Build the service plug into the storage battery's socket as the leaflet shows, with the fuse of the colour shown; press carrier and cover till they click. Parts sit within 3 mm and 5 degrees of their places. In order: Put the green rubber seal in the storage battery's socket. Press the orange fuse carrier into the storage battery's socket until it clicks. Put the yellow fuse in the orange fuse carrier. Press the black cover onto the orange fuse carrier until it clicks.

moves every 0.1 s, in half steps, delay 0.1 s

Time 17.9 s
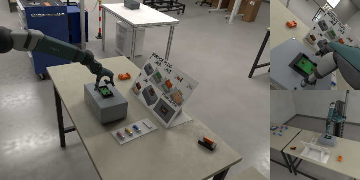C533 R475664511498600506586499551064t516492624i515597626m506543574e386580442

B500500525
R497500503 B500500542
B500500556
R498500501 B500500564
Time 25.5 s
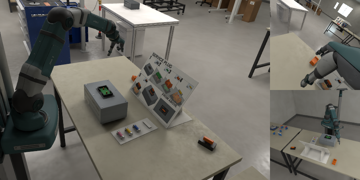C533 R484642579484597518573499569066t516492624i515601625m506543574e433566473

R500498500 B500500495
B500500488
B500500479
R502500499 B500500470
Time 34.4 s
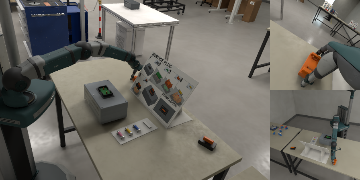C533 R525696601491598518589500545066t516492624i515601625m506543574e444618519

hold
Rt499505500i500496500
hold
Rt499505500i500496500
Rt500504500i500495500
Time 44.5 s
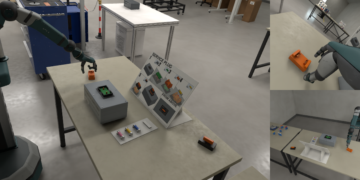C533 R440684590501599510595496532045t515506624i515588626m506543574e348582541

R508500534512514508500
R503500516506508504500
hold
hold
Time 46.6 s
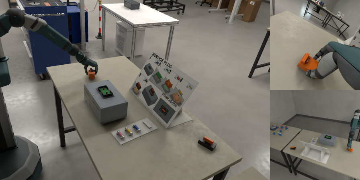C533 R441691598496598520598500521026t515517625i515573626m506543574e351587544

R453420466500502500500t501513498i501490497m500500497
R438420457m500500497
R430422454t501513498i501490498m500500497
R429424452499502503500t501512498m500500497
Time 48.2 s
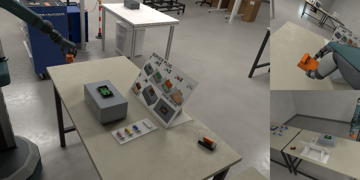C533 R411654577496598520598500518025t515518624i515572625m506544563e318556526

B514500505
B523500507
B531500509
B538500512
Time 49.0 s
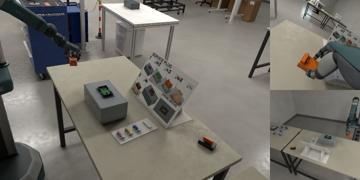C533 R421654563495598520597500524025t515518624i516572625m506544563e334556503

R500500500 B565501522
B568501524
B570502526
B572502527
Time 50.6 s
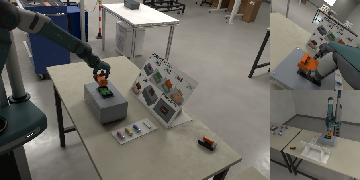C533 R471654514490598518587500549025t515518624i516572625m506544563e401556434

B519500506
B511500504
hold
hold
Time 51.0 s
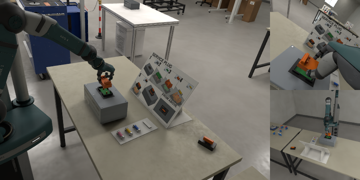C533 R475654511490598518587500550025t515518624i516572625m506544563e405556431

R498514501 B500500500
R500528500501500497500
R500532500501498497500
R498524501
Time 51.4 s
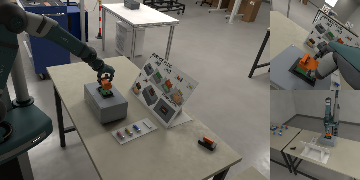C533 R475658511490598518586499550025t515518624i516572625m506544563e406557432

R498514501
hold
hold
hold
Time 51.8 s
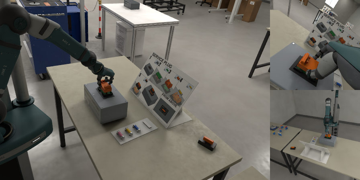C533 R475661511491598518586499551025t515518624i516572625m506544563e407558433

R500500500504502498500
R502502499506504498500
R502506499
R500510500502502499500
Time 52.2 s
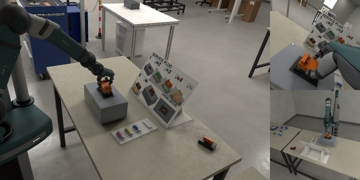C533 R475662511492598521587497549025t515518624i516572625m506544563e407558433

R500512500
R500510500
R500510500
R500510500
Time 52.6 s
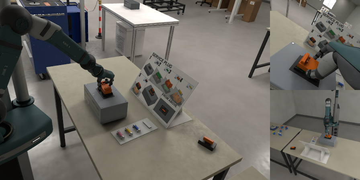C533 R475664511492597521587497549025t515518624i516572625m506544563e408558434

hold
R500504500
hold
Rt502511499m500501499
Rt502515498i501486497m500501500
Rt503526494i503475493m500500501
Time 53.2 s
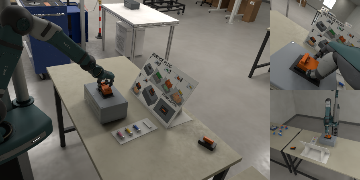C533 R475665511492597521587497549025t516518624i515572625m506545563e408559435

R498504501t504537488i505465487
R500508500
R500512500t504537487m500500499
R501518502
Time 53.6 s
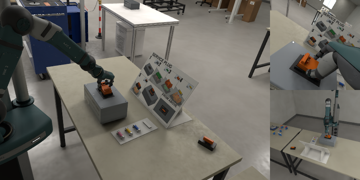C533 R475665511492597521587496549024t515519624i514571625m506545564e409559435

R501524502i506465487
R501530502
R501536502
R501534502t503536488i504464486
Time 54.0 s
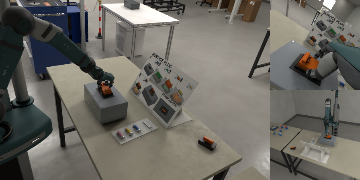C533 R475668511492597522587496549024t517519624i517571625m506545563e410560436

R500522500
R500510500
R498500501
R498500501
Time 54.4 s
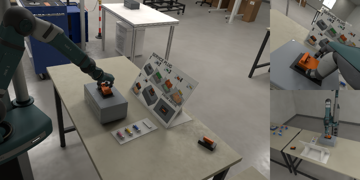C533 R475668511492597521587497549024t516519624i518571625m506545563e410560436

R498500501
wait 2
R498494501t502530492i502470490
R498490501t501524495i501476493
R498490501t500519496i500480494
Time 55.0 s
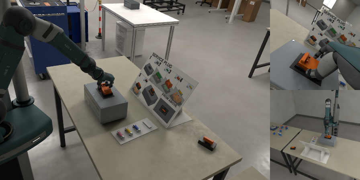C533 R475667511492597521587497549024t516519624i517571626m506545563e410560436

Rt500516497i500483496
Rt501514497i501485496
Rt501513498i502486497
Rt501509499i502490498
Rt500503500i500496500
R499492498t500499500i499501500
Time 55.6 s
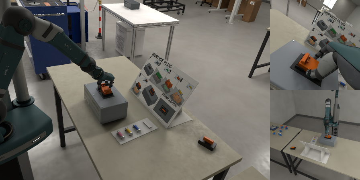C533 R475667511492597521587497549025t515518624i515572626m506545563e409559436

R499490498t500497500i499503500
R499488498t500495499i500505499
R500472500t500490499i501512499m500499505
R502454499t500494500i501509500m500498507
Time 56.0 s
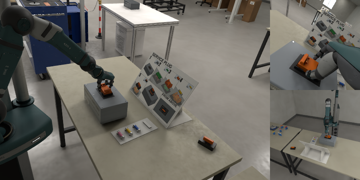C533 R475665511492597521587496549030t515515624i514575626m506545563e409559435

R508444488497500499500t500498500i500505500m500498508
R518448471494498496500m500500506
R538474447490498491500i500499500m500501504
R555504426485496489500m500501503
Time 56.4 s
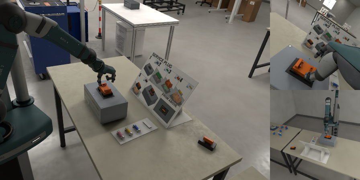C533 R477655508493598519587496550038t515510624i515584625m506543571e405556430

R563528419483496490500
R562544417483496490500
R560552416483496490500
R558556417483496492500
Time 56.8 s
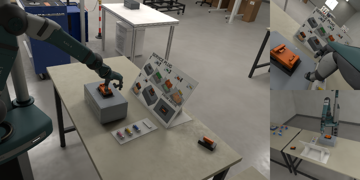C533 R491661490501600506585496553038t515510624i515583625m506544574e411557427

R559560418483496492500
R562560421483496492500
R561564424484496494500
R554566427484496494500
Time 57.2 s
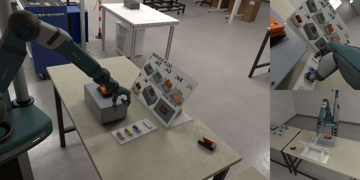C533 R503673473507600494583498556038t515510624i515583625m506544574e422562427

R539560444489496494500
R525548463492498497500
R514528481
R507510491
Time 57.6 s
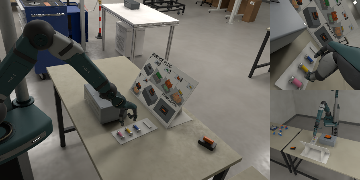C533 R511685463509599486582500558038t515510624i515583625m506544574e430568427

hold
hold
R500506500t500505500i500495500
R499514498
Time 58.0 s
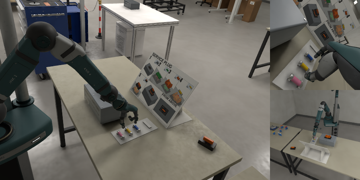C533 R511686462509599486582500557038t515510624i515583625m506544574e430568427

R499518498t500505500i500495500
R499520498t500504500i500495500
R500528500t500504500i500495500
R500536500
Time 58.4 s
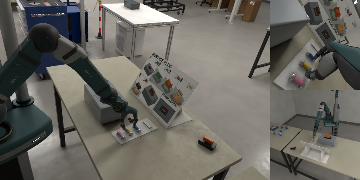C533 R511689462509599486582500557030t515516624i515577626m506544574e432569428

R500532500t500499500i500499500
R501524497t501506500i501492499m500500499
R499512498t500502500i500499500m499500500
Rt500507500i500493499m500500499
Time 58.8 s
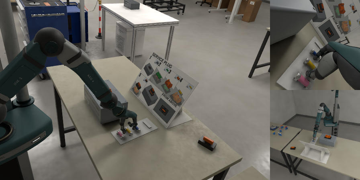C533 R511696462509599486582500557023t515519624i516571625m506544574e436573429

Rt500499500i500503500m500500501
Rt500499500i500503500
R500500500t500504500i500497500
R503500501t500504500i500496500
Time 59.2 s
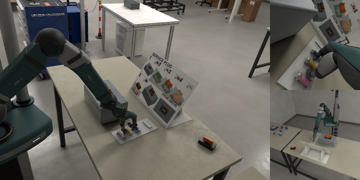C533 R511696462509599486582500557022t515521624i516572625m506543574e436573429

R503502503t500505500
Rt500504500i500496500
Rt500504500
Ri500496500
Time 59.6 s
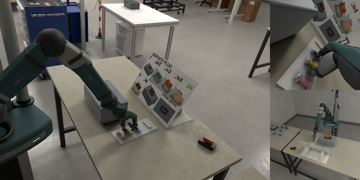C533 R512697462509599486582500557014t515526624i516567625m506543574e436574430

Rt500504500i500496500
Rt500504500i500496500
Ri500496500
Rt500504500i500496500
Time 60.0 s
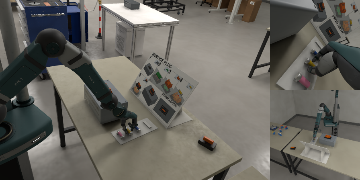C533 R512697462509599486582500557007t516531624i516562625m506543574e436574430

Rt500501500i500496500
Rt499499500i500496500
R500496500i500495500
R500482500t500504499i500498499m500500499
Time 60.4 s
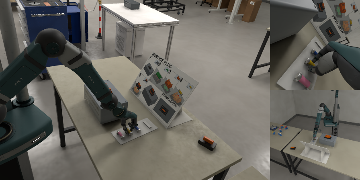C533 R512697462509599486582500557005t515531624i516558626m506543574e436573430

R502466499t501509498i501495498m500500497
R506450498502502499500t501509498i501494497
R512438497503504501500t501507498i501495498m500500497
R525426498503506501500t499500502i499501502m500500502
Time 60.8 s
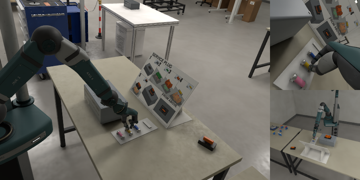C533 R512688462510599487583499557000t516538623i517552623m506544572e431569427

R538414497503508501500t499499502
R541408495503508503500t499500502i500500502
R541406493503510503500t500505500i501496500
R541410493503510503500t500503499i501497499
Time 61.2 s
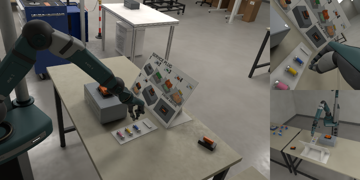C533 R520670462508599488586500552000t515538625i516554626m506544574e427565424

R541416493503508503500t500506498i501493498m500500499
R534432494503508501500t500509497i501490497m500500497
R526450495503506501500
R514472498m500500497
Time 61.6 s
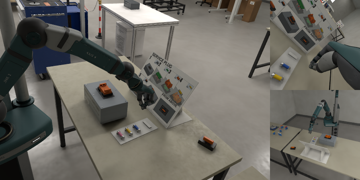C533 R528654461505599491589500546000t515540624i517551625m506544572e426564422

Rt501508497m500500497
Rm500500497
Rm500500497
R497506499t501508498i501492497
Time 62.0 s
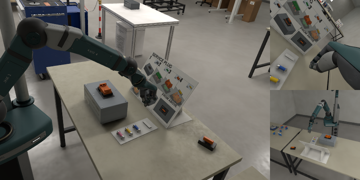C533 R529651461505599491589500546000t515541624i517551625m506544569e426564422

R485530500497496499500t501501499i500499499m500499500
R468558501497494499500t501489500i499513501m500500504
R453582503497490497500t500480500i498521501m500500506
R448594505497488497500i499520500m500500506
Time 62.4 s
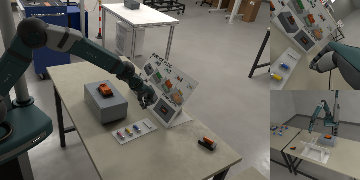C533 R524660461506599489588500548000t515536624i516556626m506543570e426564423

R446598506495488498500t500488500i499513499m500500502
R450592506495490498500m500500501
R460574504497492499500
R471556504497494499500
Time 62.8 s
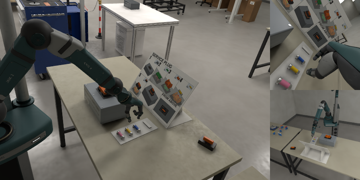C533 R515678462509599487584500555022t515521624i515573625m506543574e428566425

R484530503
hold
hold
hold
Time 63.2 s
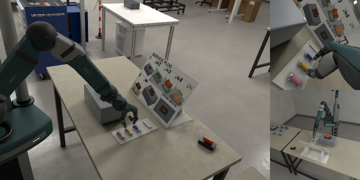C533 R511685462509599486582500557023t515520624i515573625m506543574e430568427

R501516502t500505500i500496500
R503532503
R503540501t500505500i500496500
R500540500t500504500i500496500
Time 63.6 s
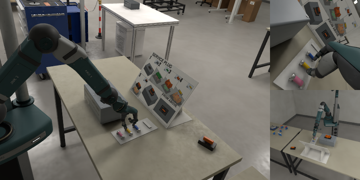C533 R512691462509599486582500557017t515525624i515570625m506543574e433570428

R497534499t500503500i500496500
R500524500t500503500i500496500
R500514500t500503500i500496500
Rt500504500i500496500
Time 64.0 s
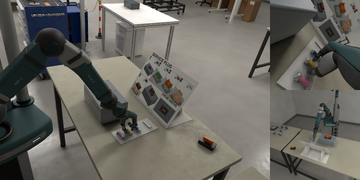C533 R511697462509599486582500557011t515528624i515566625m506543574e436573430

Rt500504500i500496500
Ri500495500
Rt499503500i500495500
R500496500t500504500i501495500
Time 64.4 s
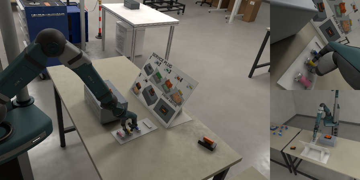C533 R511697462509599486582500557006t516532624i515561625m506543574e436574430

R500482500i501495500
R500466500t500501500i500498500
R504450500t500504498i500495498m500500499
R513438501500502500500t501507498i501492497m500500497
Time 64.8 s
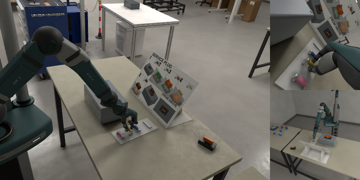C533 R511692462509599486582500557003t515533625i516559626m506543574e434572429

R526424500503506501500i501493497
R533414497503508503500t500509498i501493498m500500497
R539408494503510503500i501493498m500500497
R541406495503510503500m500500497
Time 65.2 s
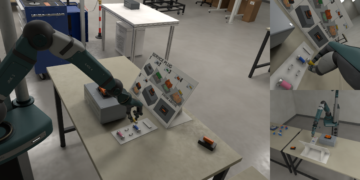C533 R518672462508599488585500553002t515534624i516558625m507544570e427565425

R541410495503510503500t501507498m500500497
R541416493503508501500
R534432494503508501500i501492497m500500497
R525450498503506501500
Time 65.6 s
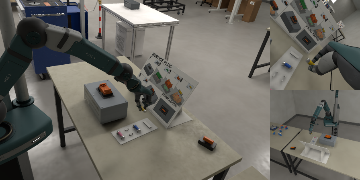C533 R527655461505599490588500547002t515534624i516558625m507544567e425563423

R514474498
Rt501508498m500500497
hold
hold
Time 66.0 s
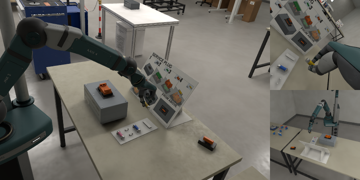C533 R528652461505599490589500546002t515534624i516558625m507544564e426563422

Ri501493498m500501499
B493500501
B482500504
B468500507
